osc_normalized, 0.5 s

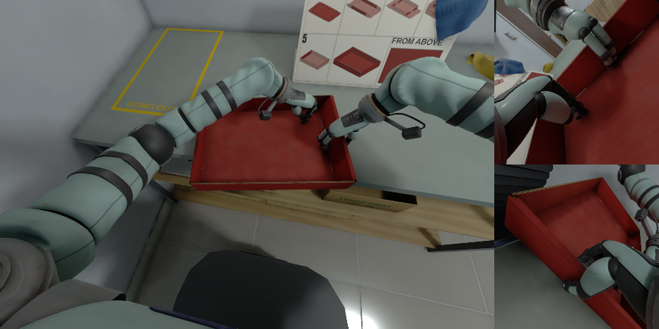R 512 -138 797, 2 -10 -99, -21 97 -11, 22, tips 14 24 104, 17 59 105, 3 59 104. L 592 -55 793, 5 -24 -97, -20 95 -25, 0, tips 11 -45 100, 17 -36 103, 3 -40 103. Base. Head 12 48. Camera 197 16 1236, 44 14 -89, 20 -98 -5

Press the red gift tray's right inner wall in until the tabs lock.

[-0.002, -0.012, 0.000, 0.026, 0.004, -0.001, 0.95, 0.023, 0.175, -0.093, 0.000, -0.120, -0.045, 0.007, -0.064, -0.023, 0.000, 0.000, 0.000, 0.000, 0.000, 0.000, 1.00, 0.000, 0.000, 0.000, 0.000, 0.000, 0.000, 0.000, 0.000, 0.000, 0.000, 0.000, 0.000, 0.000, 0.000]
